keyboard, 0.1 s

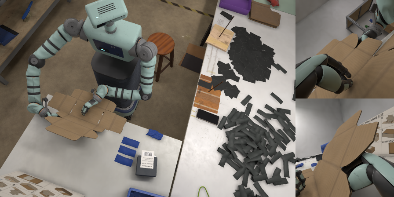R -424 1201 374, 91 41 6, 21 -34 -92, 4, tips 13 31 104, 18 47 105, 4 48 106. L -311 1225 431, -41 69 -60, 39 73 57, 2, tips 13 -33 103, 18 -48 105, 3 -48 105. Base. Camera 1992, 9 91 41, 100 -10 0

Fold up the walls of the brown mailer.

L> r8 w1 z29 thumb -1 1 0
